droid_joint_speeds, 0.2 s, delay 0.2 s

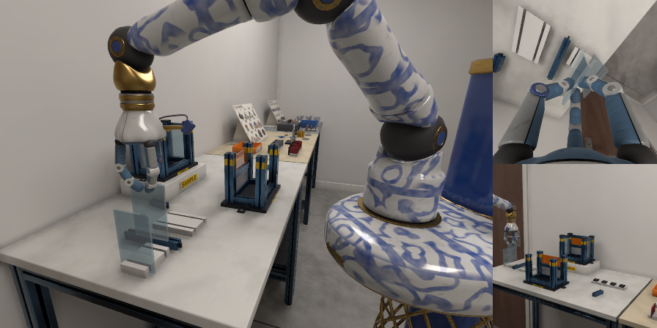R joints -18 44 -45 78 31 71 -89, 594 -82 172, 0 0 -100, 50 86 0, 8, tips 0 -9 146, 12 7 146, -11 7 146. Torso joints 595. Base. Camera 495 427 355, -20 -94 -28, -98 21 1

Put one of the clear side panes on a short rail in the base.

[0.09, -0.35, -0.10, 0.27, -0.19, 0.04, -0.23, 1.00, 0.000, 0.000, 0.000, 0.000, 0.000, 0.000, 0.000, 0.000, 0.000, 0.000, 0.000, 0.000, 0.00]
